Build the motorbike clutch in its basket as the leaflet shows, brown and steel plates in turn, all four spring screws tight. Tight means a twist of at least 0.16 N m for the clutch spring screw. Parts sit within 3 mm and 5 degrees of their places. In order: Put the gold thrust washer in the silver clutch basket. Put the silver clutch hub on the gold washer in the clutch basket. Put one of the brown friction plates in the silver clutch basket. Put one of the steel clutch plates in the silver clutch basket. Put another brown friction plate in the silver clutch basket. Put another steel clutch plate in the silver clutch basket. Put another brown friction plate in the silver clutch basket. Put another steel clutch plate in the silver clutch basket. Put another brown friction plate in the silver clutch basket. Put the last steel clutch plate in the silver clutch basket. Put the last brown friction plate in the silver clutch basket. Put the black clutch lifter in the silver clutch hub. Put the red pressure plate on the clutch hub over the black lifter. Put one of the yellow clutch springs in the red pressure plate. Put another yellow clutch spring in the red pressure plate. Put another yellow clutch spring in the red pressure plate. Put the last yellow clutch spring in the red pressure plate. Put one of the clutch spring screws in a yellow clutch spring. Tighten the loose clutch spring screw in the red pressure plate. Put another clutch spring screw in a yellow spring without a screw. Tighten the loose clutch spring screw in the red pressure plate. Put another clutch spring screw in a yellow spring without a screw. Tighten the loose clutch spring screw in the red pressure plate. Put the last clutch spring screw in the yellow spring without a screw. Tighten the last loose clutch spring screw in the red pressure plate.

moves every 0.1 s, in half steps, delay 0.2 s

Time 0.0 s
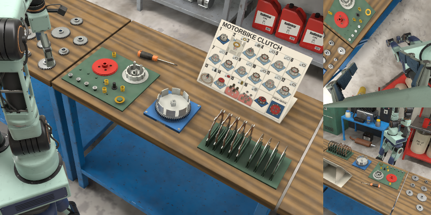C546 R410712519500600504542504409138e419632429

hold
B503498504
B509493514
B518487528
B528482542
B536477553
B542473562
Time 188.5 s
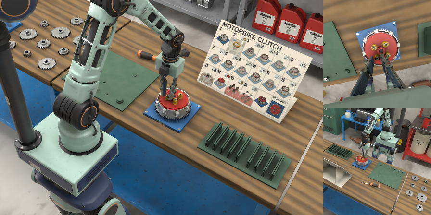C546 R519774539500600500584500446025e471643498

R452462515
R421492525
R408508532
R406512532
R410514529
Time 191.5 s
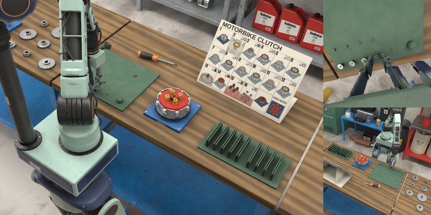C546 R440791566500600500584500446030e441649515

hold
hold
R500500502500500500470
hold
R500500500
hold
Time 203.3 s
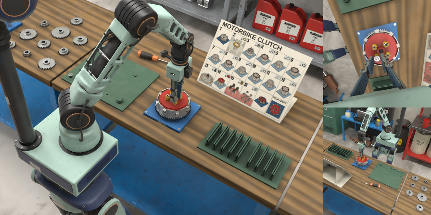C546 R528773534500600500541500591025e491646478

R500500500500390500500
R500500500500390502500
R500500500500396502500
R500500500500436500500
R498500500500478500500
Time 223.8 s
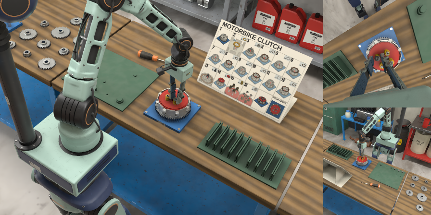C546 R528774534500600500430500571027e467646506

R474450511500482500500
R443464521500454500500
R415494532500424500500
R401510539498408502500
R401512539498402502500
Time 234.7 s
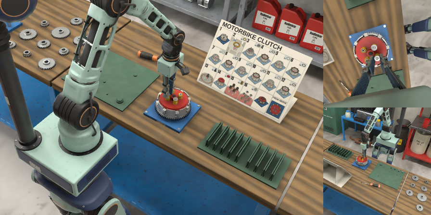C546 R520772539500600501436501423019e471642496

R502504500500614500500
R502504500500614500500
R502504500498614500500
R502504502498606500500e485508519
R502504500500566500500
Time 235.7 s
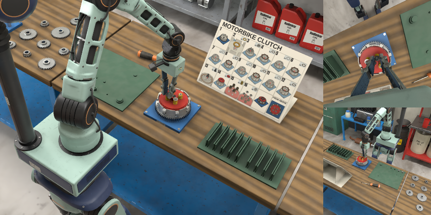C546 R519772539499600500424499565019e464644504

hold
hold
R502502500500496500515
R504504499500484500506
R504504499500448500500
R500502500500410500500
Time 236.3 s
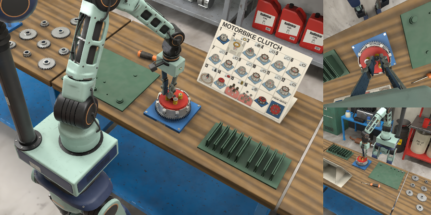C546 R520772539500600500422499562021e464644504

R498500500500392500500
R500498500500388500500
R500500502502388500500
R500500500502390500500
R500500500500388500500
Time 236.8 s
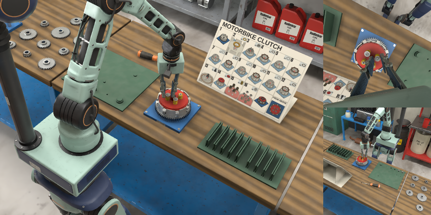C546 R520773539500600500402500478025e468643500

R500500500500386500500
R500500500500388500500
R500500500500390500500
R500500500500390500500
R500500500500388500500
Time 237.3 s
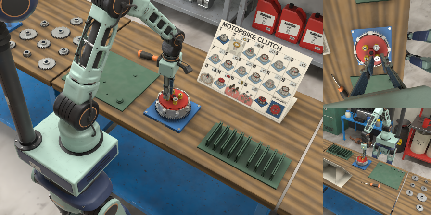C546 R520773539500600500482500402025e474643494

R500500500500388500500
R500500500500390500500
R500500500500388500500
R500500500498390500500
R500500500498390500500
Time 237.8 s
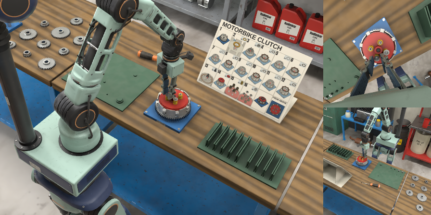C546 R520773539500600501570500429025e477642490

R500500502500388502500
R500500500500388502500e526506477
R500502500500388500500
R500502500500390500500
R498500500500390500500
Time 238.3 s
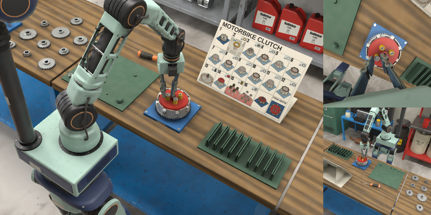C546 R520773539500600500596500527025e483644486

R500500500502388500500
R500500498500390502500
R500500500500388500500
R500500502502386500500
R498500500500386500500
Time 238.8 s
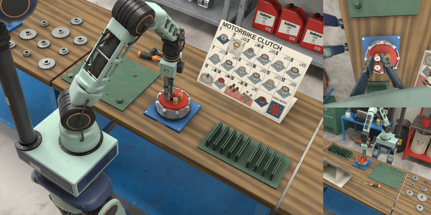C546 R520773539500600500524500597025e489645480

R500500500500390500500
R500500500500388500500
R500500500500396500500e535520471
R500500500500438500500
R500502500500478500500
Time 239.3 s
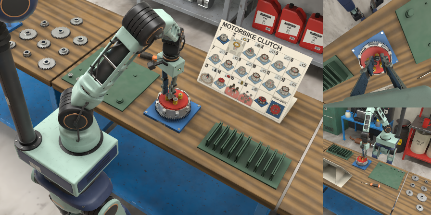C546 R520772539500600500427500568025e496649474

hold
R500500500
R502500500500502502475
R500500500500506502500
R500500500500516500500
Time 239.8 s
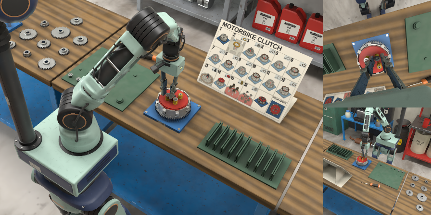C546 R520773539500600500415500553025e499650471

R500500500500552498500
R500500500500592500500
R500500500500608500500
R500500500500612500500
R500500500498612500500
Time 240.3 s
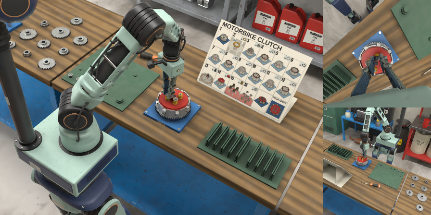C546 R520773539500600501451499587018e496649474

R500500500498612500500
R500500500498610500500
R500500500498612500500
R500500500498610500500
R500500500498612500500
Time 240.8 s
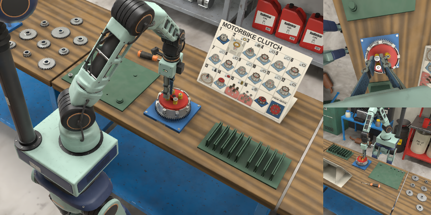C546 R520773539500600501561500579018e487645482

R500500500498612500500
R500500500498610500500
R500500500500612500500
R500500500500612500500
R502500500500610500500
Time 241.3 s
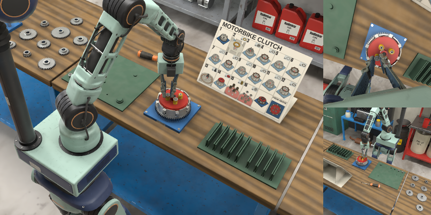C546 R520773539500600500600500495018e482643486

R502500500500610500500
R502500500500612500500
R502500500500612500500
R502500500500610500500
R502500500500612500500e488500512
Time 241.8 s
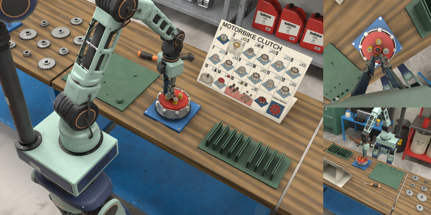C546 R520773539500600500545500411018e477643491

R502500500500614500500
R502500500500610500500
R502500500500612500500
R502500500500614500500
R502500498498614500500
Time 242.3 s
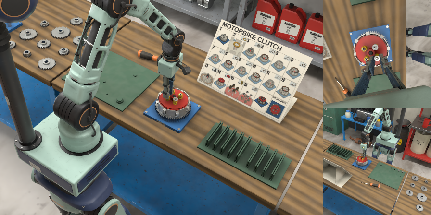C546 R520773539500600501444500417018e473643495

R502500498498612500500
R502500498500612498500
R502500498500610498500
R502498500498612500500
R502498500498604500500
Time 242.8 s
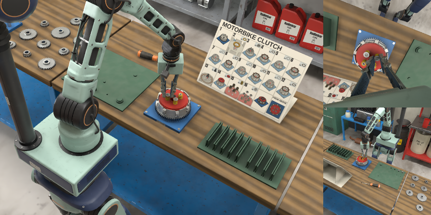C546 R520773539500600501400500509018e467643501

R500498500500564498500
R500500498500522498500
R502498498500504500500
hold
R500498500500498500514
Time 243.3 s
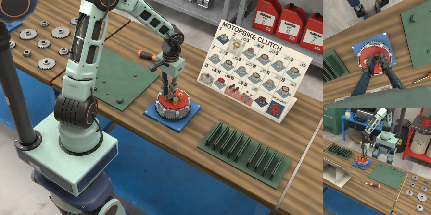C546 R520773539500600500424500565018e463645505

R500498500500494500506
R500500500500484500500
R500502500500448500500
R500502498500408500500
R500500498500390500500e524494475
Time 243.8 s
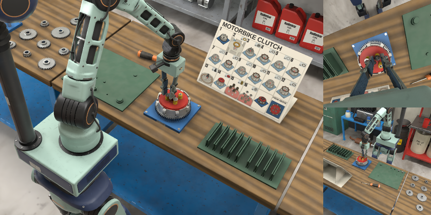C546 R520773539500600500418500557025e464645504

R500500500500390500500
R500500502500390500500
R498500502500386500500
R500500500500388500500
R500500498500390500500
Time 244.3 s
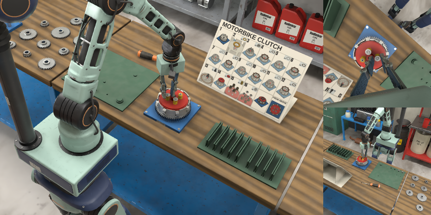C546 R520773539500600500409500458025e469643499

R500500500500390502500
R500500500500390502500
R500500500500388500500
R500500500500390500500
R500500500500388500500
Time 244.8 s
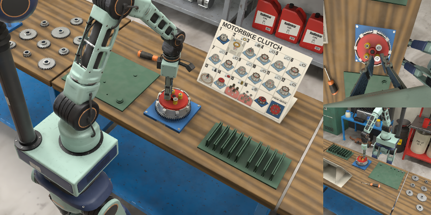C546 R520773539500600500502500400025e475643494

R500500500500388500500
R498500500500386500500
R500502500500388500500
R500500500500388502500
R500500500500388502500e526504477
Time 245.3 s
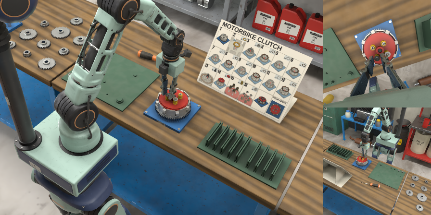C546 R520773539500600500583500445025e478643490

R500500500500390500500
R500500500500390500500
R500500500500388500500
R500500500500388500500
R500500500500388500500
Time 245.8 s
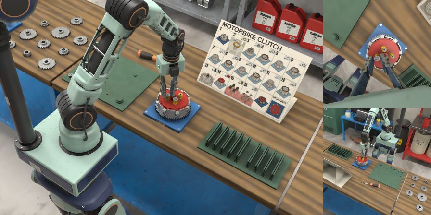C546 R520773539500600500589500546025e484644485

R500502500500388500500
R500502500502390502500
R500500500502388502500
R500500500500388500500
R500500500500390500500
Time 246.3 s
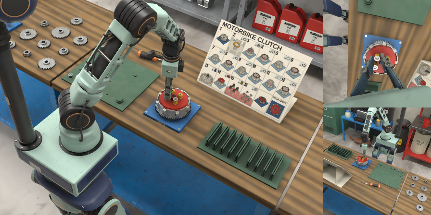C546 R520773539500600500502500600025e490646479

R500500500500388500500e535518471
R500500500502396500500
R500500500502436500500
R500500500500480500500
hold
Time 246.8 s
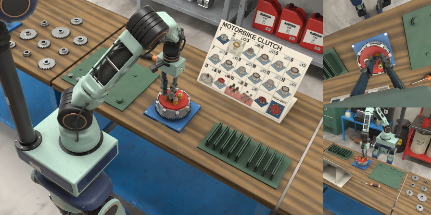C546 R520773539500600501417500556025e499650472

hold
R500500500500504500476
R498500500500514500500
R498500500500552500500
R500500500500592500500
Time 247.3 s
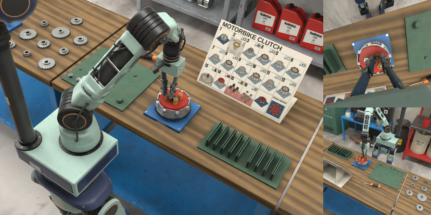C546 R520773539500600500417500555020e499650471

R500500500500610500500
R500500500500612500500
R500500500498612500500
R500500500498610500500
R500500500500612500500
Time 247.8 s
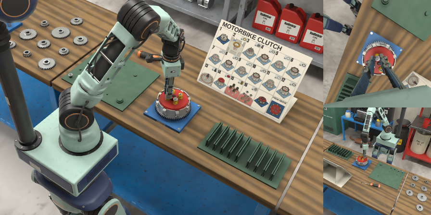C546 R520773539500600500491500600018e493647477

R500500500500610500500
R500500500500612500500
R500500500500612500500
R500500502500612500500
R500500502498612500500
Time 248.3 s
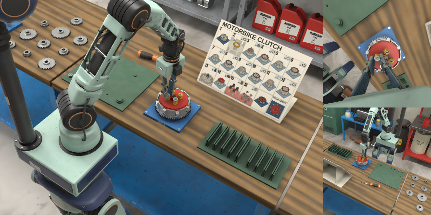C546 R520773539500600501583500556018e486644483

R500500502500612500500
R500500500500610500500
R502500500500612500500
R502500500500610500500
R502500500500610500500
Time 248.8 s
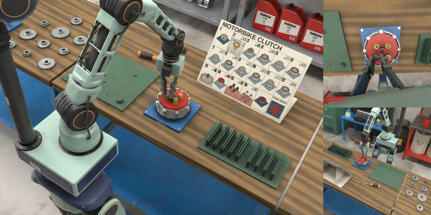C546 R520773539500600501589500454018e480643488

R502500500500612500500
R502500500498612500500e488500514
R502500500498610500500
R502500500500612500500
R502500500500612498500
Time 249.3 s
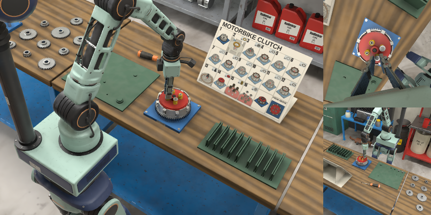C546 R520773539499600500504500400018e475643493

R502500500500614498500
R502500500500612498500
R502500498500610500500
R502500498500612500500
R502500498500612498500
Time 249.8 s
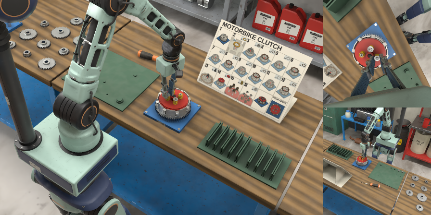C546 R520773539500600500415500448018e470643498

R500500498498610498500
R502500500498614500500
R502500500500606500500e485506515
R500500500500564498500
R500500498500522500500
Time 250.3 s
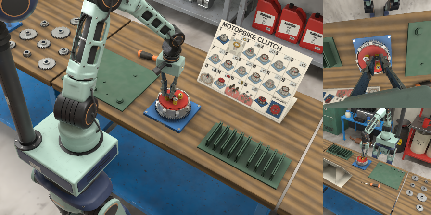C546 R520773539499600500413499549018e465644504

hold
hold
R500500500500496500515
R500500500500484500506
R500500500500446500500
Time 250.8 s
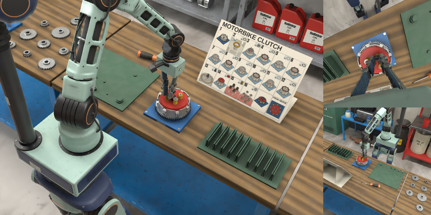C546 R520773539500600501424499564018e464645504

R500500500500410500500
R500500500500392500500
R500500500500388500500
R500500500500390500500
R500500500500390500500
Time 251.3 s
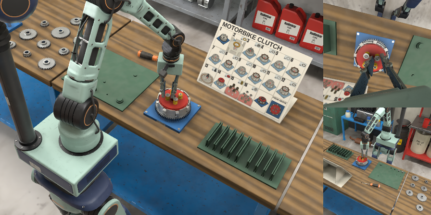C546 R520773539500600500400500499025e467644501

R500500500500388500500
R500500500500388500500
R500500500500390500500
R500500500500390500500
R500500500500390502500
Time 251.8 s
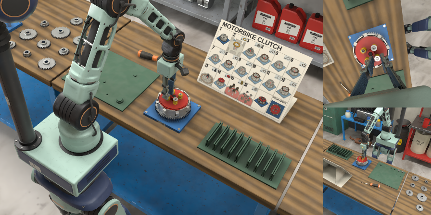C546 R520773539500600500453500412025e472643497

R500500500500390502500
R500500500500388500500
R500500500500390500500
R500500500500388500500
R500500500500388500500
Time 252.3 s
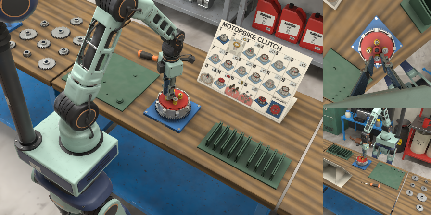C546 R520773539500600500553500415025e477643492

R500500500500390500500e524502477
R500500500500388500500
R500500498500388502500
R498500500500390502500
R500500502500390500500
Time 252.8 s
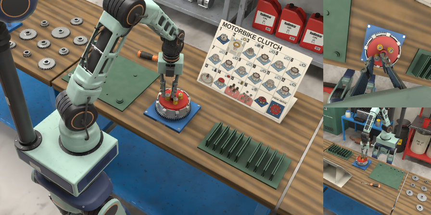C546 R520773539500600500600500506025e482643487

R500500500500390500500
R500500500502388500500
R500502500502388500500
R500500500500388500500
R500500500500388500500
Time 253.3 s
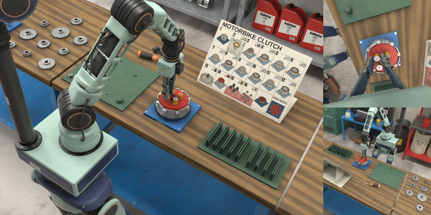C546 R520773539500600501544499590025e488645481

R500500500500388500500
R500500500500390500500
R500500500500390500500
R500500500500396500500
R500502500500434500500
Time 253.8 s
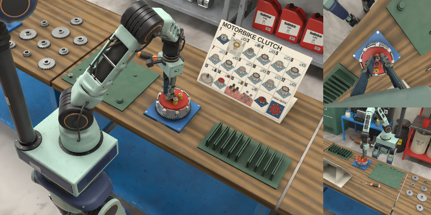C546 R520773539500600500443500582025e495648475

hold
R500500500500498502500
hold
R500500498500500500500
hold
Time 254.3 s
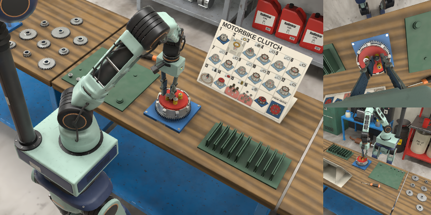C546 R520773539500600500415500553025e499650472

R500500500500500500476
R500500500500504500500
R500500500500516500500
R500500500500554500500
R500500500500594500500
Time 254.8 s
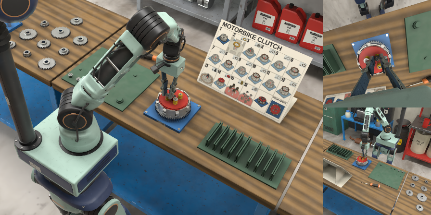C546 R520773539500600500417500555019e499650472

R500500500500610500500
R500500500500612500500
R500500500498614500500
R500500500498614500500
R500500500500616500500
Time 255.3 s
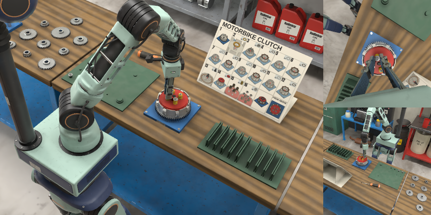C546 R520773539500600501492499600019e493647477

R500500500500612500500
R500500500498612500500
R500500500498614500500
R500500500498614500500e485496517
R500500500498614500500
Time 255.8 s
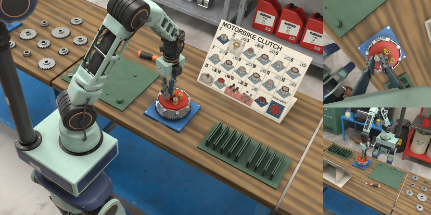C546 R520773539500600501590500544019e484644485

R500500500500614500500
R500500500500614500500
R500500502500616500500
R500500502500614500500
R502500500500616500500
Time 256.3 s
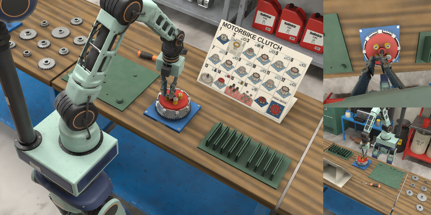C546 R520773539500600500587500451019e480643488

R502500500500614500500
R502500500500612500500
R502500500500614500500
R502500500500616500500
R502500500500614500500
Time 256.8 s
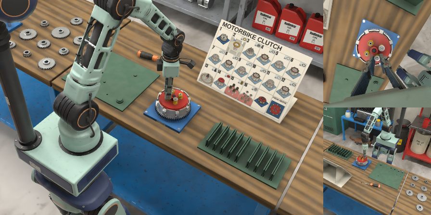C546 R520773539500600500497500400019e475643494

R500500500500614498500
R500500500500612498500e484502513
R502500500500614500500
R502500500500612500500
R500500500500600498500
